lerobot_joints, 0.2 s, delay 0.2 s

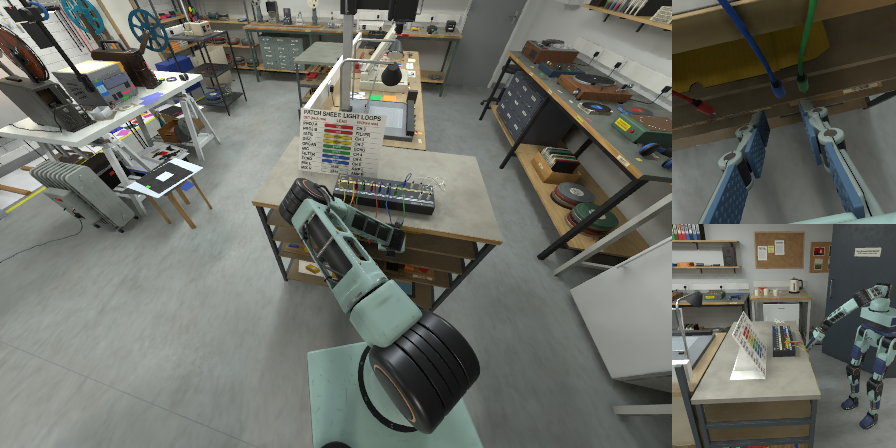R joints -26 86 -48 113 -33 -42 79, 521 -203 770, 45 -26 -85, -36 -93 10, 36. Torso joints 461. Base. Camera -4 123 1594, 64 -10 -76, -16 -99 0
{"j1.pos": -26.0, "j2.pos": 86.2, "j3.pos": -48.4, "j4.pos": 113.0, "j5.pos": -32.6, "j6.pos": -42.4, "j7.pos": 78.5, "grip.pos": 26, "t1.pos": 461.2, "forward.pos": 0.0, "left.pos": 0.0, "turn_left.pos": 0.0}

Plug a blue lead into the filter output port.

{"j1.pos": -26.3, "j2.pos": 87.7, "j3.pos": -49.1, "j4.pos": 112.2, "j5.pos": -29.2, "j6.pos": -43.4, "j7.pos": 77.0, "grip.pos": 18, "t1.pos": 461.2, "forward.pos": 0.0, "left.pos": -0.2, "turn_left.pos": 0.0}
